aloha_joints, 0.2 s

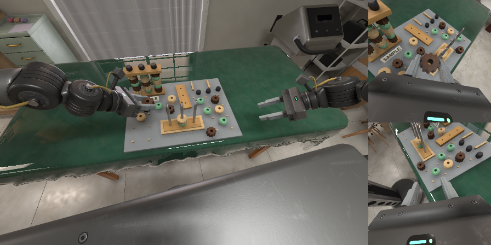R joints 100 102 -105 128 -45 24 -121, 357 -391 174, 33 69 -65, 90 -43 0, 54. L joints 95 37 -100 129 -35 -22 -73, 483 34 199, 34 -68 -64, -90 -44 0, 44. Torso joints 679. Camera 118 -17 596, 52 -13 -84, -24 -97 0
[1.651, 0.647, -1.748, 2.245, -0.611, -0.382, -1.274, 0.40, 1.742, 1.778, -1.841, 2.231, -0.792, 0.425, -2.115, 0.49, 0.679]

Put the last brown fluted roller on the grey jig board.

[1.561, 0.711, -1.793, 2.265, -0.539, -0.482, -1.351, 0.37, 1.741, 1.777, -1.844, 2.230, -0.790, 0.424, -2.118, 0.49, 0.680]
